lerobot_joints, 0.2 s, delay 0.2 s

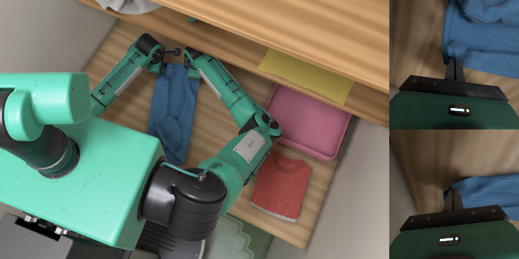R joints 48 15 -70 73 45 -71 -49, 639 -33 60, 18 12 -98, -96 -21 -20, 2. L joints 20 1 -23 83 5 -89 -56, 612 104 61, 21 -2 -98, -96 -20 -20, 3. Torso joints 822. Base. Camera -22 -304 1265, 33 15 -93, 35 -94 -2
{"right_j1.pos": 47.5, "right_j2.pos": 15.4, "right_j3.pos": -70.4, "right_j4.pos": 72.5, "right_j5.pos": 45.2, "right_j6.pos": -71.3, "right_j7.pos": -49.4, "right_grip.pos": 2, "left_j1.pos": 20.2, "left_j2.pos": 1.0, "left_j3.pos": -22.7, "left_j4.pos": 83.1, "left_j5.pos": 5.3, "left_j6.pos": -89.5, "left_j7.pos": -56.0, "left_grip.pos": 2, "t1.pos": 822.5, "forward.pos": 0.0, "left.pos": 0.0, "turn_left.pos": 0.0}

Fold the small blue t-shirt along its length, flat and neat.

{"right_j1.pos": 46.2, "right_j2.pos": 19.0, "right_j3.pos": -70.7, "right_j4.pos": 80.9, "right_j5.pos": 40.0, "right_j6.pos": -70.2, "right_j7.pos": -44.7, "right_grip.pos": 1, "left_j1.pos": 17.1, "left_j2.pos": 2.2, "left_j3.pos": -24.3, "left_j4.pos": 89.8, "left_j5.pos": 2.2, "left_j6.pos": -88.2, "left_j7.pos": -54.4, "left_grip.pos": 2, "t1.pos": 822.5, "forward.pos": 0.0, "left.pos": 0.0, "turn_left.pos": 0.0}
